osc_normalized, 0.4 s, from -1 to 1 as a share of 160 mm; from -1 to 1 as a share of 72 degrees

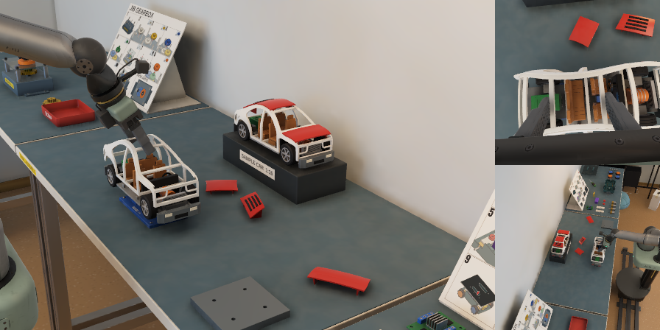R 454 200 149, 45 0 -89, 0 -100 0, 72. Base. Camera -78 -1051 671, 50 77 -39, 84 -54 0

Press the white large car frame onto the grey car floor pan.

[-0.006, 0.001, -0.102, 0.000, 0.000, 0.000, -0.13, 0.000, 0.000, 0.000]
